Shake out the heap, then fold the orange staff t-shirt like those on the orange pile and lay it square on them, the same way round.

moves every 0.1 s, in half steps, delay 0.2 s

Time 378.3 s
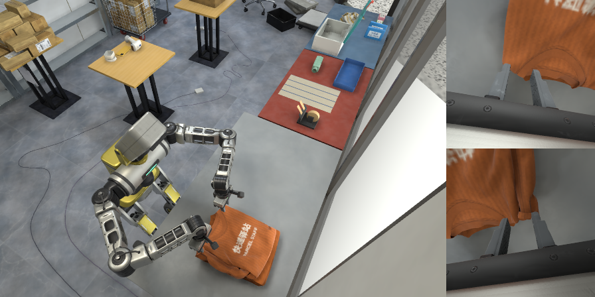C553 R484809350509599495456500410035e415760319 L507811398510599496456500410029e510768471

R503530505 L503532505
R503534505500500500497 L503534505
R504536504 L502534504
R504536503500500500496 L501534502
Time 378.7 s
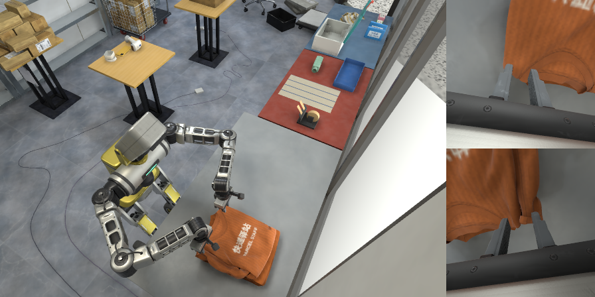C553 R485816351509599495456500410032e416763320 L508818399509599496456500410026e510771473

R502536504 L498534501
R500534504500500500497 L498534501500500500497
R500530504 L498530501
R502526504500500500497 L498524501
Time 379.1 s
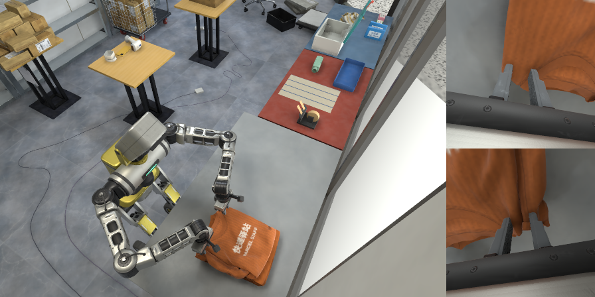C553 R485824351509599495456500410025e417766320 L508825399509599496456500410023e510775473

R501520502 L498520501
R499514503 L501516502
hold
R500504500 L500504500
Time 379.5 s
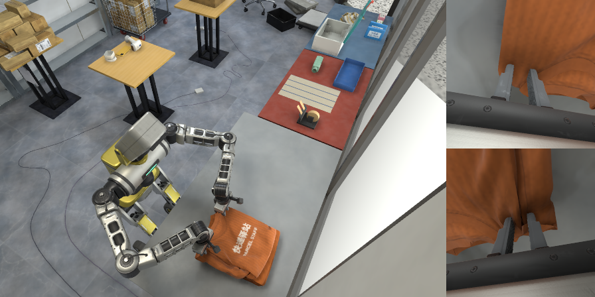C553 R485828352509599495456500410022e417768320 L508829399510599496456500410023e510777474

hold
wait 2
R500492500 L500494500501500502503
R500480500 L500482500501500502504
R502468499 L500470500
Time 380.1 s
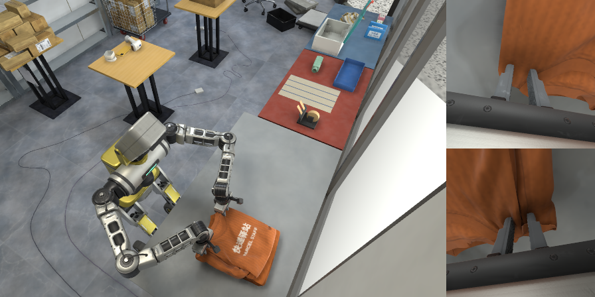C553 R485829352509599495456500410022e417768320 L508829399509599496456500410025e510776474

R502460499500500500503 L500460500499500498503
R501460497 L498454501
R503466496499500498505 L498452501500500500509
R514472488497500495500 L500452504501500497500
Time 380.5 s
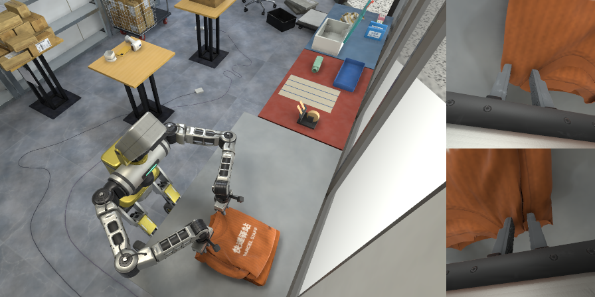C553 R485821352509599495456500410025e417765320 L508822399509599495456500410030e510773474

R528476479495500491506 L499454507500500496509
R537482472495500491500 L498456514498500496500
R544488467495500491503 L499458521498500496510
R544496467496500493500 L500458527497500495500
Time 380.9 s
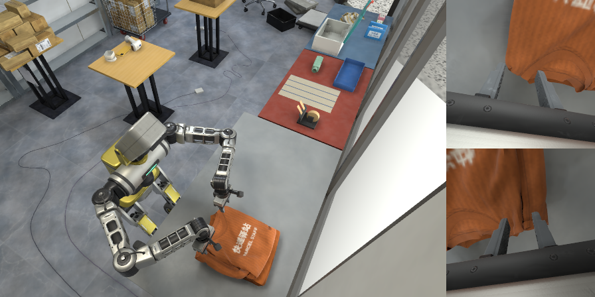C553 R489815348514599493456499410036e418763321 L507812401512599495456501410048e510768475

R541506470497500495500 L498460532497500495509
R535518476 L498462539498500496500e498474537
R529528481499500498493 L499464543498500496506e498476544
R518534491 L498468541498500496500e497488538
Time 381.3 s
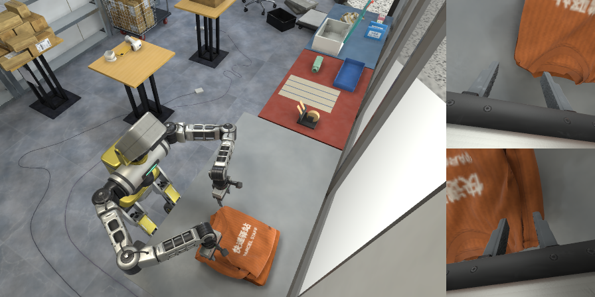C553 R499815342518598491456500410039e421764323 L507802407515599493456500410067e510763482

R506536499500500500493 L498474535498500496504e496490531
R503536505 L498482528e496492522
R504534507 L499488521
R503530505 L501494511
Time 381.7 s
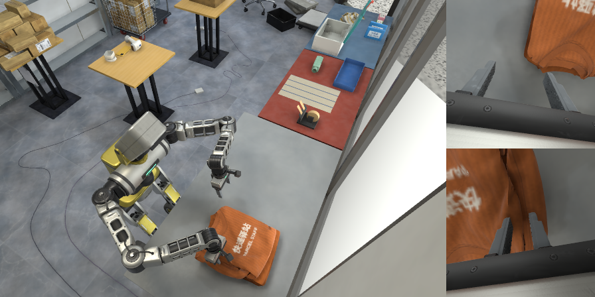C553 R502823340518598491456500410027e423767324 L507796416518598491456500410077e509761490

R503522505500500500497
R502512504
hold
hold
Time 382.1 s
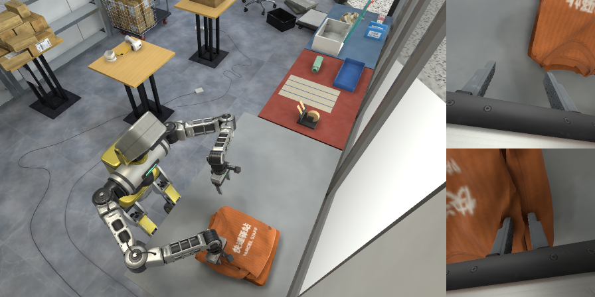C553 R503828341518598491456499410024e424769325 L507795418518598491456500410077e509760491

R500498500 L500500500499500498500
R500490500
R500480500 L500500500
R500470500
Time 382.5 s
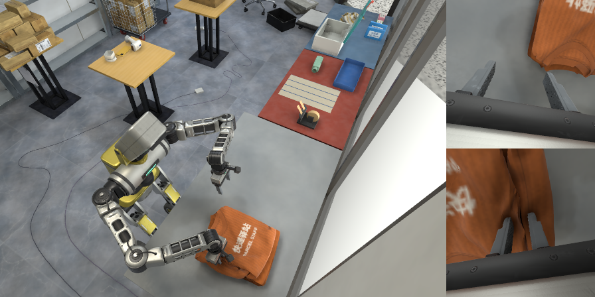C553 R503828341518598491456499410024e424769325 L507795418519598491456500410077e509760491

R499462498500500500503
R502462499499500498503
R504466498498500496504
R515472490495500491500
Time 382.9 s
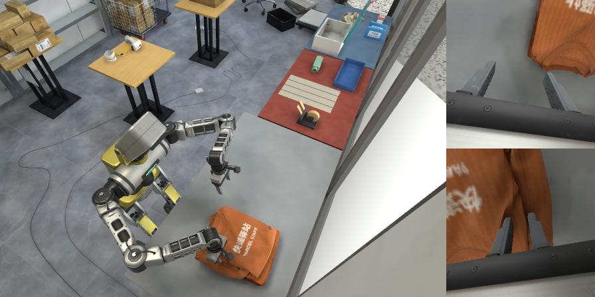C553 R503821341518598491456499410027e424766325 L507795418519598491456500410077e509760491

R529476483493500486505
R541482475494500483500
R548488471494500483500
R545498470494500488500
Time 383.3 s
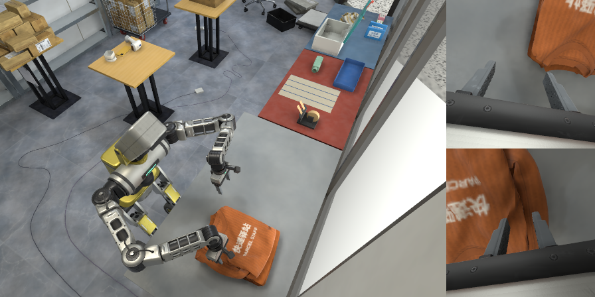C553 R507815339526596487456499410037e424764325 L507795418519598491456500410077e509760491

R540506473496500493503
R536518477
R529526483499500498493
R518532491
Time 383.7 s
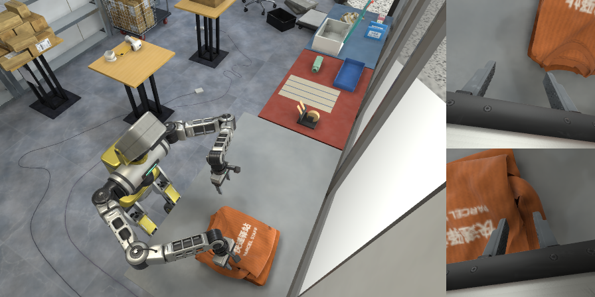C553 R517815332533593484456500410040e428766328 L507795418519598491456500410077e509760491

R509534500500500500495
R504536504
R505532506
R504528507500500500497
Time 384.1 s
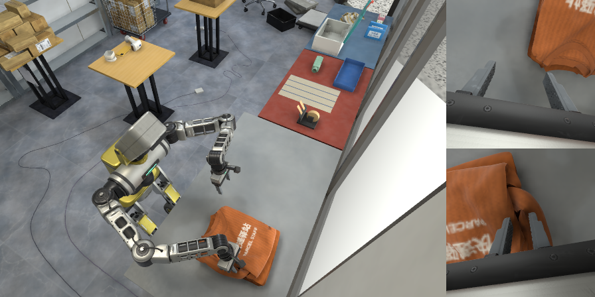C553 R521823331533593484456500410027e431769331 L507795418519598491456500410077e509760491

R502520504
R501510502
hold
R500502500
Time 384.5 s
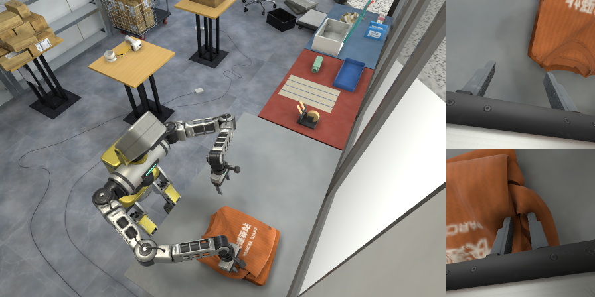C553 R521828332533593484456500410024e432771331 L507795418519598491456500410077e509760491

hold
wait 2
R500506500
R500510500
R500510500
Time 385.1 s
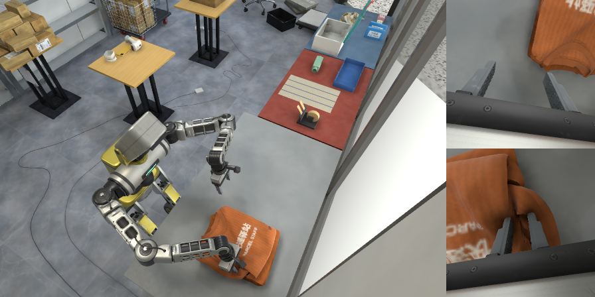C553 R521828332533593484456500410024e432772331 L507795418519598491456500410077e509760491

R500510500
hold
hold
hold
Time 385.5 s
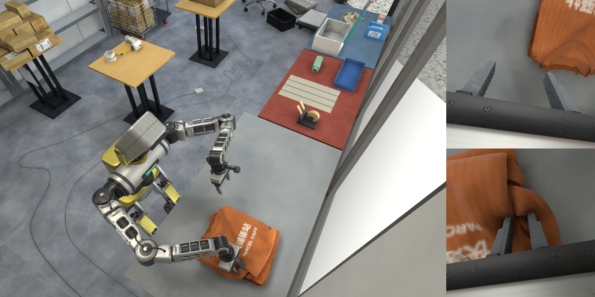C553 R521829332534593484456500410024e432772331 L507795418519598491456500410077e509760491

R500496500498500501504
R498484501498500501509
R498468501
R500452500500500500506e501468497
R498444501
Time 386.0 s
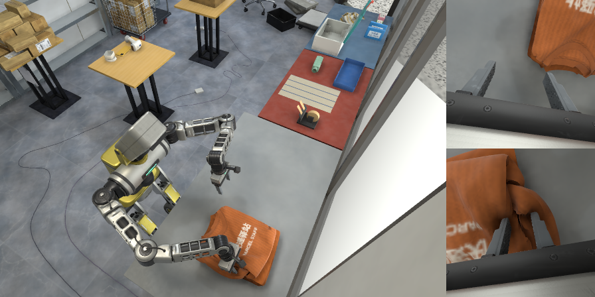C553 R521826332533593483456499410033e431770331 L507795418519598491456500410077e509761491

R496442502500500500508
R494444501501498502500
R490446503499496503508
R482448505499494503500
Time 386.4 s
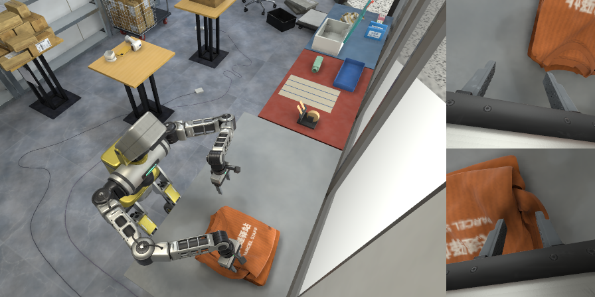C553 R520813332533593483457499410047e431763330 L507795418519598491456500410077e509761491

R474450506499494503508
R470450506499494503500
R466452508499494503508
R457454508499496503500
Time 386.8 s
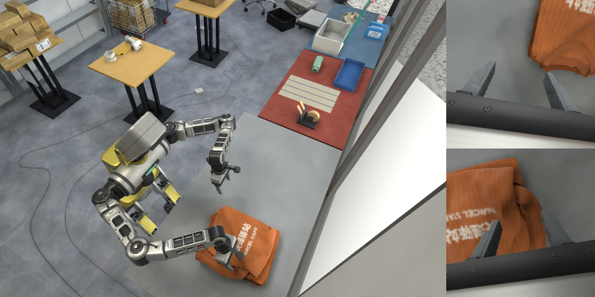C553 R515801334532593484461498408063e427758328 L507795418519598491456500410077e509761491

R451456509499496503508
R447458511499494503500
R446460512499494503506
R449466510499496503500
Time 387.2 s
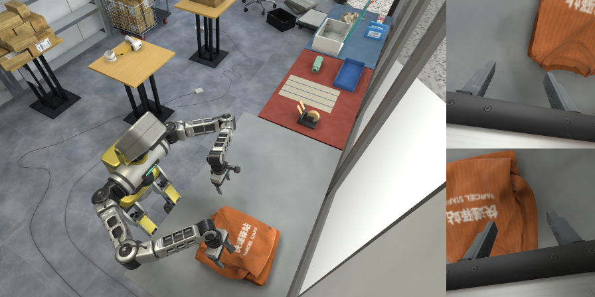C553 R505792336532594484465496407079e419753323 L507795418519598491456500410077e509761491

R454474510499496503503
R463482507
R473488505501498502500
R487494502
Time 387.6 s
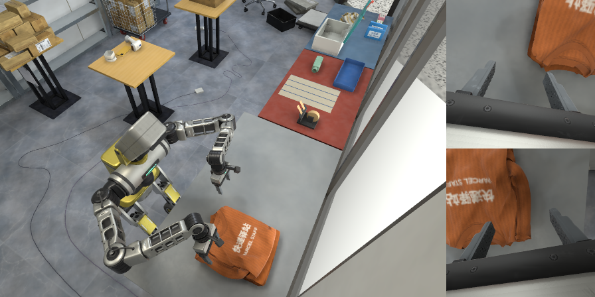C553 R494785338531594484467495406088e412750320 L507795418519598491456500410077e509761491

hold
R500500500
hold
R502500499500500500496
R513502500498500496500
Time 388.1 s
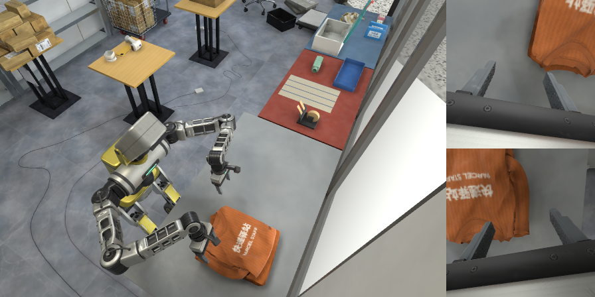C553 R493784338531594485468495405088e411750319 L507795418519598491456500410077e509761491

R526508498497502495491
R538514496497504490500
R551518494498504487490
R560524494497504486500
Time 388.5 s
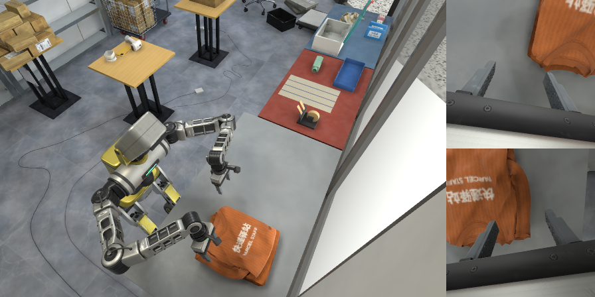C553 R497785338533593483467495406075e414751320 L507795418519598491456500410077e509761491

R562528493494506483489
R561530492494506483500
R561530492495504482490
R560532490495504482500
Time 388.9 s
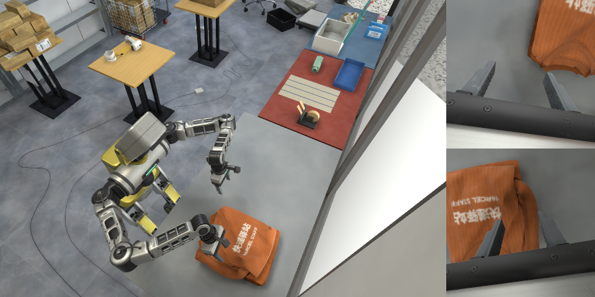C553 R510791336543588479463496407054e420755323 L507795418519598491456500410077e509760491

R557534489495506482489
R555536490495506482500
R554536488495506482492
R553538484496504484500
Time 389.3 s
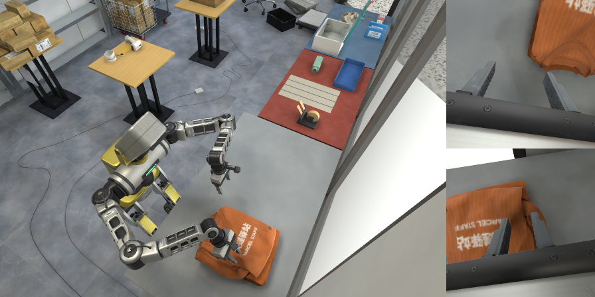C553 R523798334553581474459498409033e426760327 L507795418519598491456500410077e509760491

R551540485496502488494
R551544485
R548548485499500498496
R535552489
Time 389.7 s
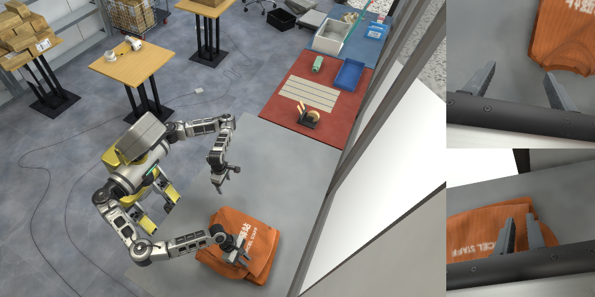C553 R534807331559575471456499410019e432766332 L507795418519598491456500410077e509760491

R520554495
R507552496
R501548497
R500538500
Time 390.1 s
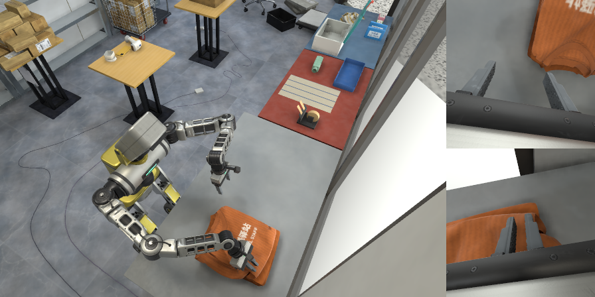C553 R541819329559575471456499410015e437773337 L507795418519598491456500410077e509761491

R501528502
R500524500
R500522500
R499520498
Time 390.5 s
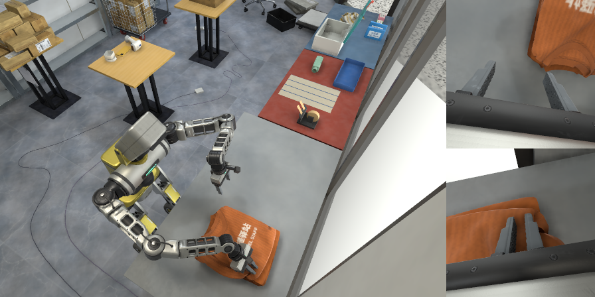C553 R541826329560575471456499410015e437776338 L507795418519598491456500410077e509761491

R499520498
R500522500
R498522501
hold
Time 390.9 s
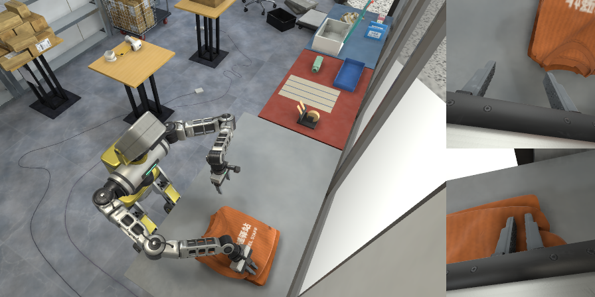C553 R541828329561574470456499410015e437777339 L506794418519598491456500410077e509760491

R499522498
hold
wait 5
R498510501
R498494501502502504504
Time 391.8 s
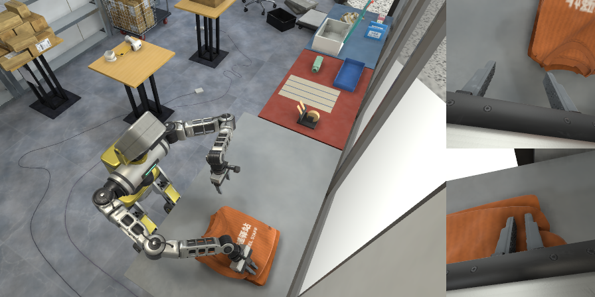C553 R541828329561573470456499410015e437777338 L506794418519598491456500410077e509761491

R499474498e498476496
R497454499503500501504 L500500500
R496446500
R496454502503504501507
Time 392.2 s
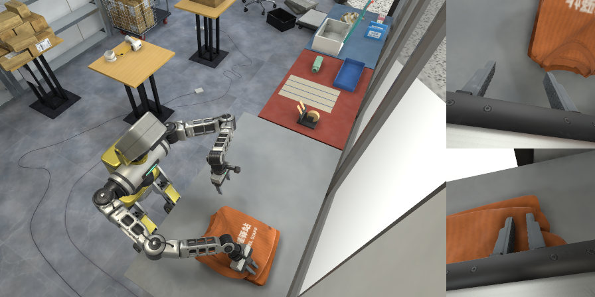C553 R541824328560574470456499410023e437773337 L507795418519598491456500410077e509761491

R492468497510514502500
R484478495518520504506
R475484486521524505500
R470486481521526505507
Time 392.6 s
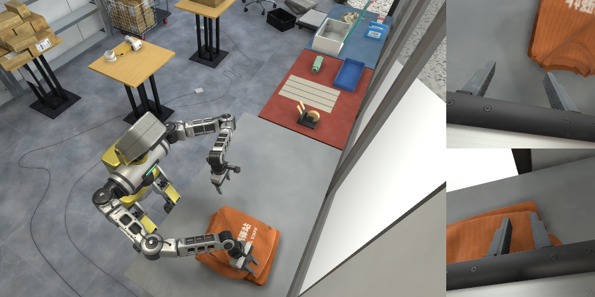C553 R539815328557577470450504414036e436769336 L507795418519598491456500410077e509761491

R465486480521526505500
R461488477521524505507
R458492474521524505500
R457494477522526507506
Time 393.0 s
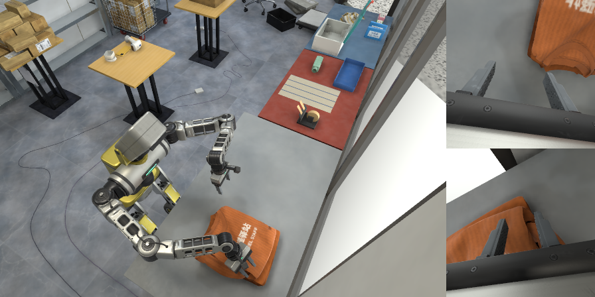C553 R532812324548583473434515427050e433767333 L507795418519598491456500410077e509761491

R459496481522526507500
R462496483521524505506
R465498489519526506500
R467502492517528507505
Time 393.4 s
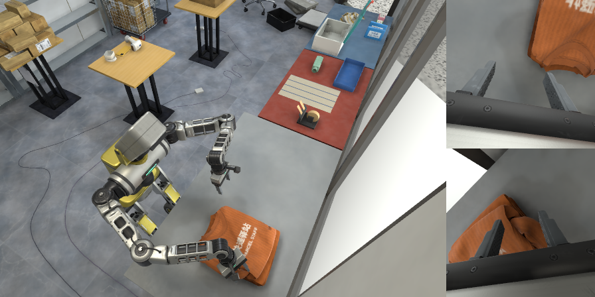C553 R523811319540589479420523444062e428766328 L507795418519598491456500410077e509761491

R469504496514528506500
R468504498513528507504
R468506498511530508500
R468508498511530508505
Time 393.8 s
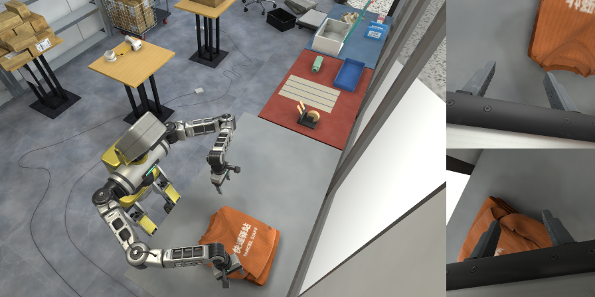C553 R516811318532593482409524465071e426766326 L507795418519598491456500410077e509761491

R466510499513530507500
R465512502513530507504
R466514504511530508500
R469516505511528508505
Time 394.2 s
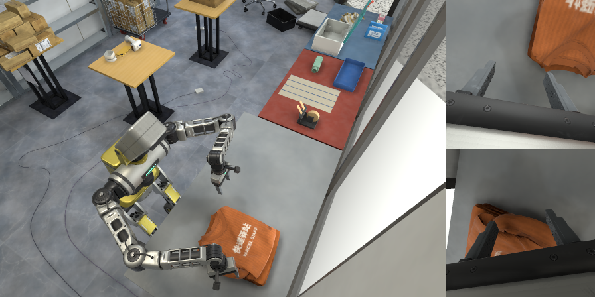C553 R508813318523596485403521490080e423766324 L507795418519598491456500410077e509761491

R472518503513528507500
R474518502513530507504
R478518505513530507500
R482520505513530507504
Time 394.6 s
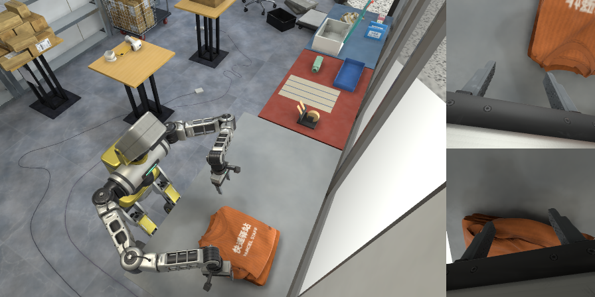C553 R501816319514598489402516514089e421768323 L507795418519598491456500410077e509761491

R487522502511528508500
R493526504510526506500
R498536505506516504500
R500546504
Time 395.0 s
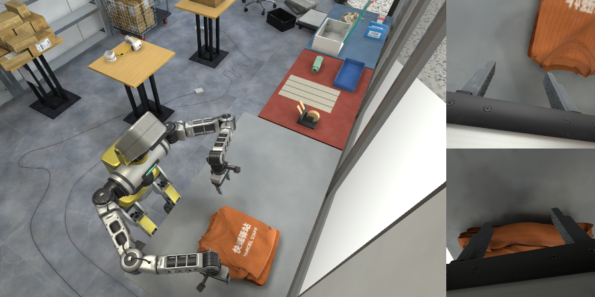C553 R498821319507600496407508536093e422771323 L507795418519598491456500410077e509761491

R502550504
R502550504
R502540504
R502528504
